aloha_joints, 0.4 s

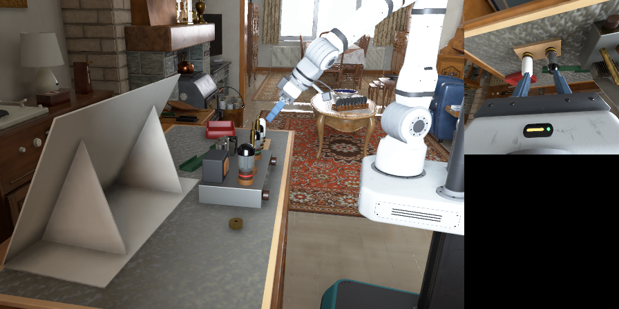R joints -33 -7 134 -41 28 65, 444 168 1053, 58 1 -81, -1 100 0, 48. Torso joints 455. Camera 201 1258 1333, 30 -89 -34, -95 -32 0
[-0.580, -0.129, 2.346, -0.722, 0.493, 1.138, 0.43, 0.455]

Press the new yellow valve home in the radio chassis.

[-0.662, -0.091, 2.318, -0.766, 0.527, 1.246, 0.43, 0.455]
